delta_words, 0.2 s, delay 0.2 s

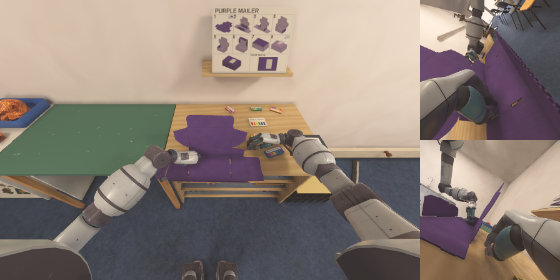R 247 710 539, -72 70 0, -70 -72 7, 0, tips 21 49 154, 30 65 155, 6 65 155. L -102 718 448, 4 89 46, -98 12 -15, 0, tips 25 -48 152, 31 -66 154, 7 -64 154. Base. Head 0 50. Camera 1543, 0 77 64, 100 0 0

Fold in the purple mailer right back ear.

R left 64 down 5 near 17 tipnear 15 ccw 2t504533484i499477490m501489494 L left 1 down 15 tipnear 1 tipleft 1t501472488i498518492m500509496 B500500500
